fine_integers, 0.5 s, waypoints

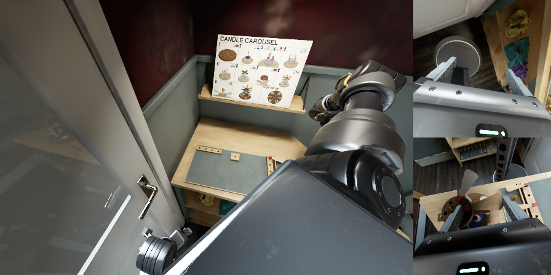R 66 -673 182, -45 55 -70, 78 63 0, 88. L 253 -18 60, 13 -22 -97, 7 -97 23, 110. Base. Head -38 47. Camera 113 -49 748, 54 -42 -73, -62 -79 0
6589,-67279,18197,-10284,-21570,-4318,8838,25277,-1826,5969,29035,1300,1795,11000,0,0,0,-6644,8138

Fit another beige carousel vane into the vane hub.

6527,-67372,18617,-10244,-21592,-4428,10338,25264,-1863,5972,29039,1301,1794,11000,-6,-12,-3,-6642,8138
